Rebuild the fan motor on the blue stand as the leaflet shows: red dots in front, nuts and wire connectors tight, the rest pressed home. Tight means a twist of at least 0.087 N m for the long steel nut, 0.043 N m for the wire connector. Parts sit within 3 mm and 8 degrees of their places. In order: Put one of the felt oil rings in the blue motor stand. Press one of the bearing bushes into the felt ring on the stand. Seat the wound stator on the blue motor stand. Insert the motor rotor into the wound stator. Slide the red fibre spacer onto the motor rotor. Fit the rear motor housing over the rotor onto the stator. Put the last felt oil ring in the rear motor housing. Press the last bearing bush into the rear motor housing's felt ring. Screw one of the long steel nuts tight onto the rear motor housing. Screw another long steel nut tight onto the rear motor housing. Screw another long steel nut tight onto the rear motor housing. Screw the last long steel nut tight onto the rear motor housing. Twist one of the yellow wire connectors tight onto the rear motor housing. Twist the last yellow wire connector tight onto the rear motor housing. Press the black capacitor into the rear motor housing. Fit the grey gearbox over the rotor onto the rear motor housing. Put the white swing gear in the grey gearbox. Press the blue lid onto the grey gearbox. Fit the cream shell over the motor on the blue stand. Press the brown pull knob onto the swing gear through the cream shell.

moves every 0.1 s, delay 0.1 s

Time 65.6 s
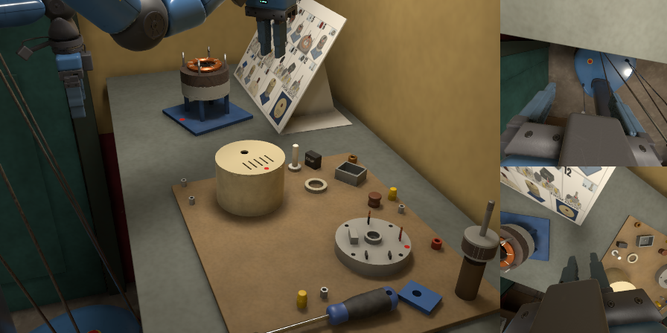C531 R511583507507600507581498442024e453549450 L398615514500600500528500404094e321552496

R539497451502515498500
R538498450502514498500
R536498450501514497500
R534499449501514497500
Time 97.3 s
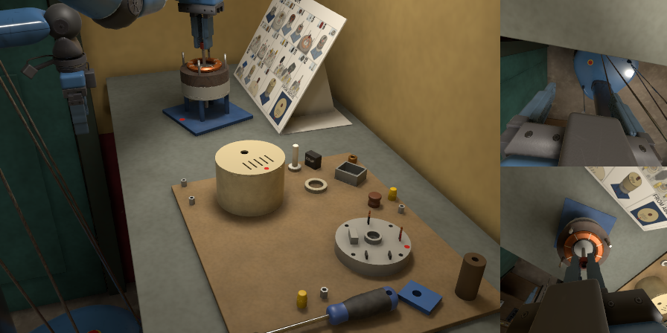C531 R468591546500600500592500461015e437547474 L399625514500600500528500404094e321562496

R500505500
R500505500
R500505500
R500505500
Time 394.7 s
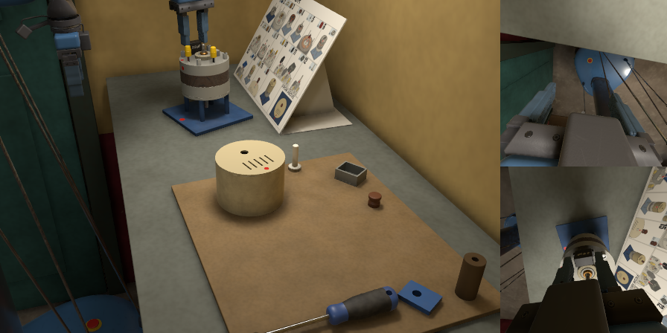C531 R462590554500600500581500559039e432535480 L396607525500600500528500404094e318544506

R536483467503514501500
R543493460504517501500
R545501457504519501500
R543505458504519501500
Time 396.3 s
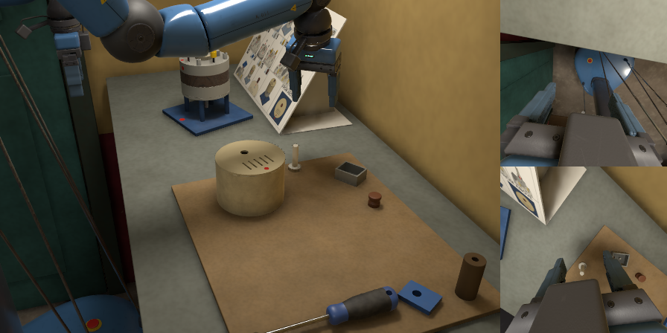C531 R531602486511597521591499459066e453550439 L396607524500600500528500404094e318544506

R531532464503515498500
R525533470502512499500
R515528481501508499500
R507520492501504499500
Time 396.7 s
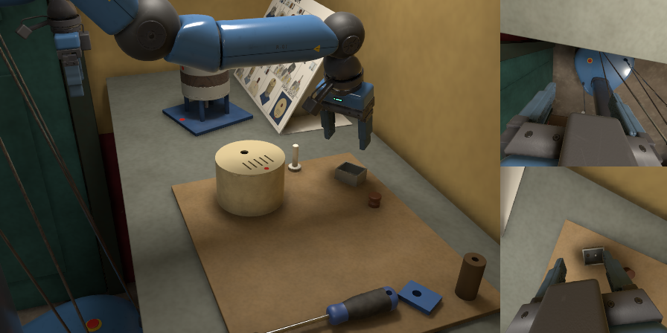C531 R544614471516596523581500441066e460547433 L396607524500600500528500404094e318544506

R502510499500501499500
hold
R499500501
hold
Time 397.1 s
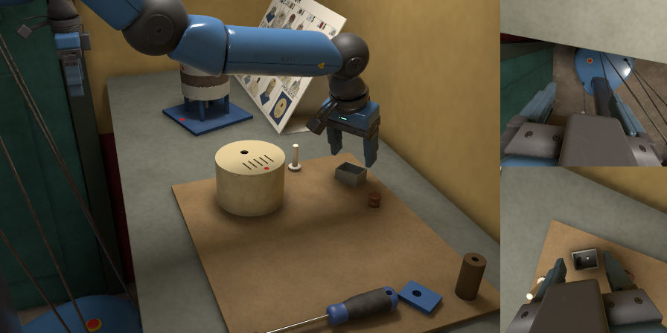C531 R547622468519596523577500436066e462545433 L396607524500600500528500404094e318544506

R500501500
R501509501
R503517502
R502519502
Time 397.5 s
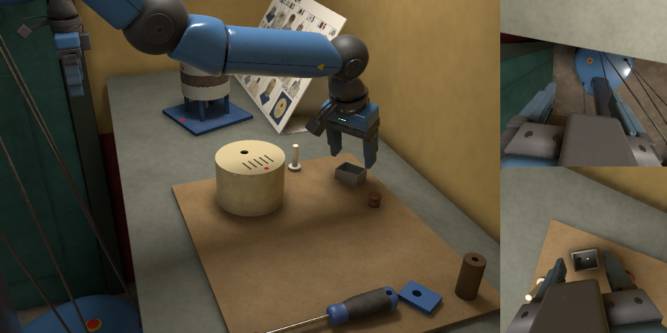C531 R547624468518596523577500437066e463544433 L396607524500600500528500404094e318544506

R501516502500500499477
R501509501
R500503500
hold
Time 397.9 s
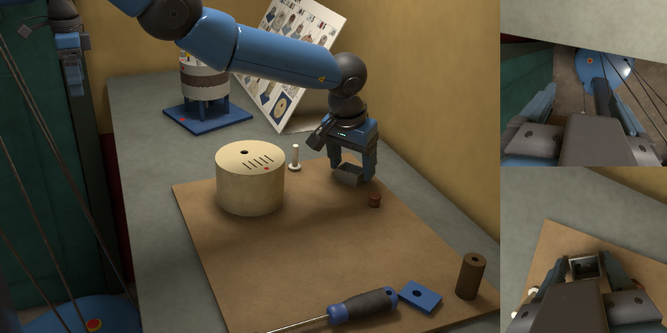C531 R548630469519596523577500437066e468540435 L396607525500600500528500404094e318544506

hold
hold
hold
hold
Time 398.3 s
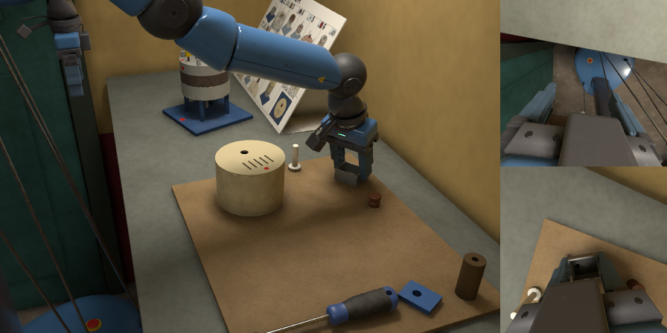C531 R548631468519595523577500437049e468540435 L396607524500600500528500404094e318544506

R500500500500500500492
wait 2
R500492502
R497482506500498500500
R489473517500493500500
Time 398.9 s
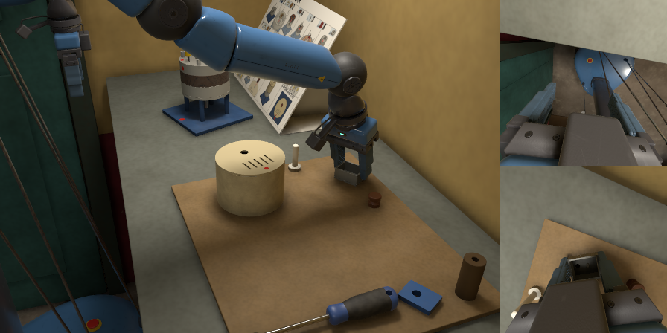C531 R548629469519595523577500437049e467541435 L396607524500600500528500404094e318544506

R479467528500488501500
R472465537501485501500
R468466542501483501500
R464468543500482501500
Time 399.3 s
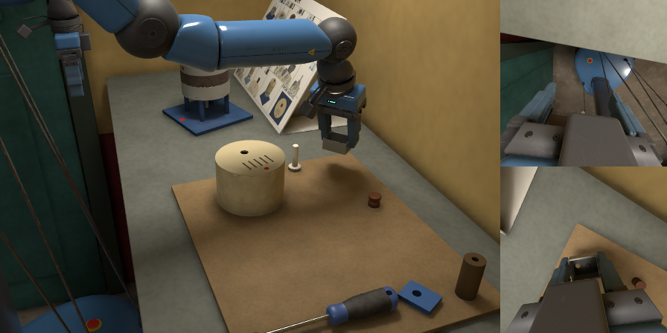C531 R540616480515595526586500450049e457548436 L396607524500600500528500404094e318544506

R461469543500481501500
R461469543500481501500
R460470543500481501500
R459471543501481500500
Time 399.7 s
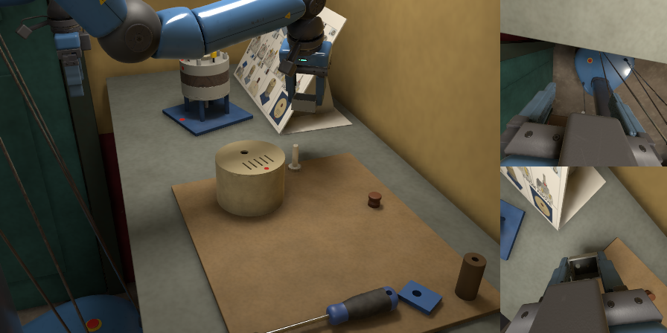C531 R523602498507596529597500475049e450551442 L396607524500600500528500404094e318544506

R459472543501480500500
R460473542500480501500
R460475542500480501500
R459478542500479500500
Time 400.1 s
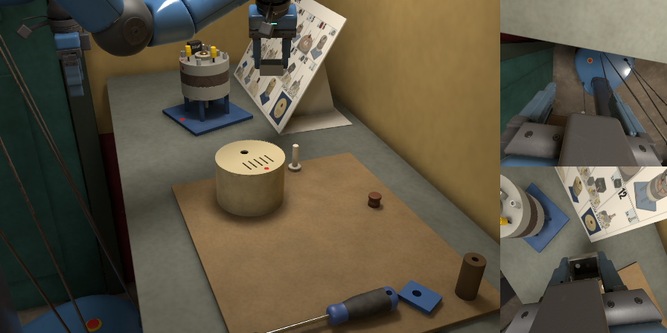C531 R505589517498596530600500505049e446550449 L396607524500600500528500404094e318544506

R457479542500479500500
R456480543500479500500
R457483543501479500500
R459492540501480500500
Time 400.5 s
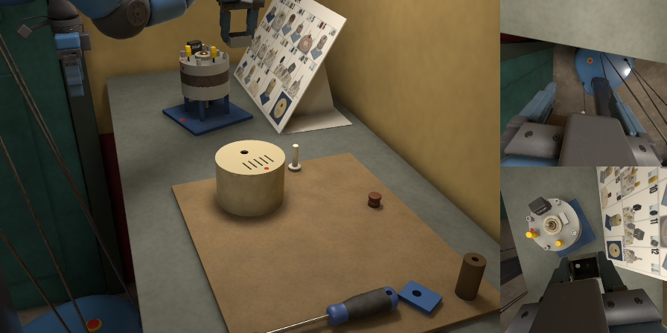C531 R486580535489596527593500536049e443546460 L396607524500600500528500404094e318544506

R463501535500483500500
R475509522500489500500
R489513510501494500500
R497510502
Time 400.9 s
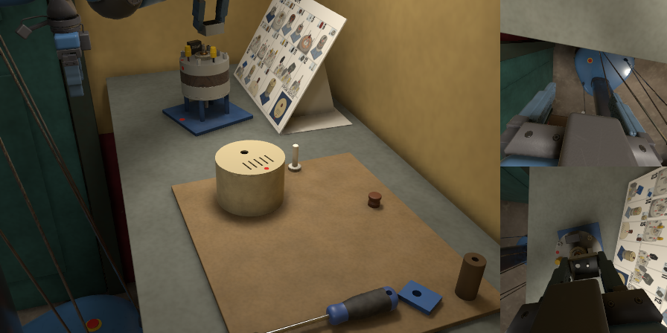C531 R471580550483596524581500558049e439541470 L396607525500600500528500404094e318544506

hold
hold
hold
hold
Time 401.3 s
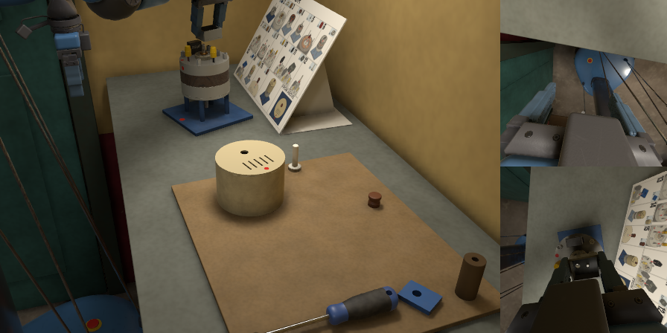C531 R470582550482595524580500560049e439542469 L396607524500600500528500404094e318544506

R499502500
R498505500499500500500
R499506499
R500505500
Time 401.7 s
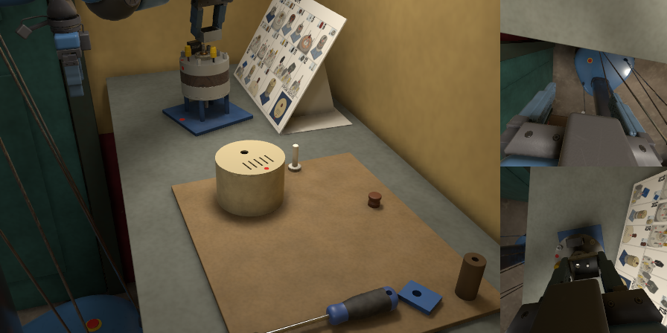C531 R469584551482596524580500560049e439542469 L396607525500600500528500404094e318544506

R500505500
R500505500
R500505500
R500505500
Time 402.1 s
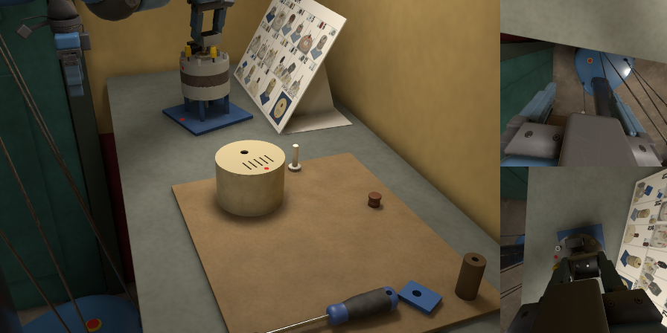C531 R469586550482596523580500560049e438542469 L396607524500600500528500404094e318544506

R500505499
R500505499
R500505500
R500505500
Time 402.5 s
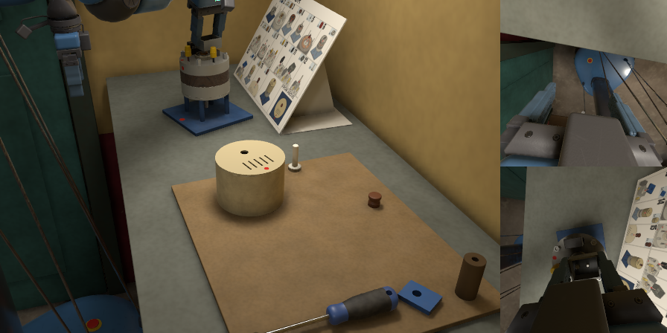C531 R469588550482596523580500560049e438542469 L396607524500600500528500404094e318544506

R500505500
R500505500
hold
hold
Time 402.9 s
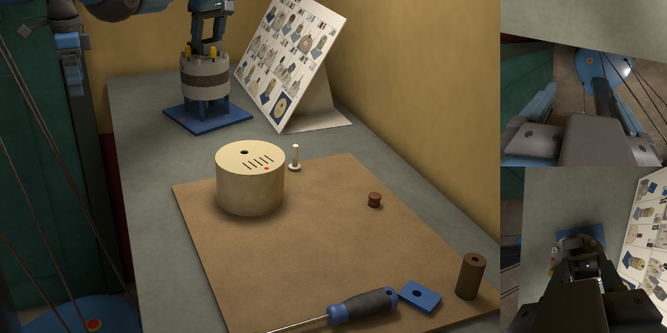C531 R469590551482596523580500560049e438542469 L396607524500600500528500404094e318544506

hold
R500502499500500500514
R501501499500500500508
hold
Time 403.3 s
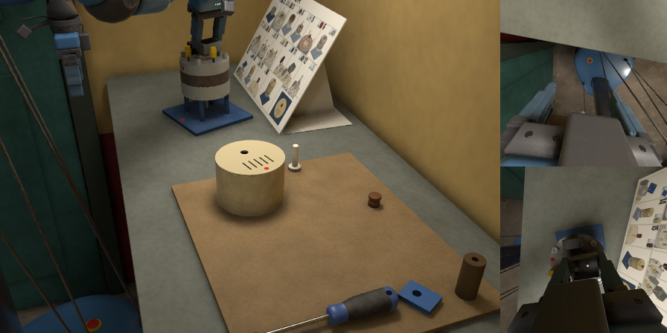C531 R469590551482595524580500560049e438543469 L396607524500600500528500404094e318544506

hold
hold
R500500500
hold
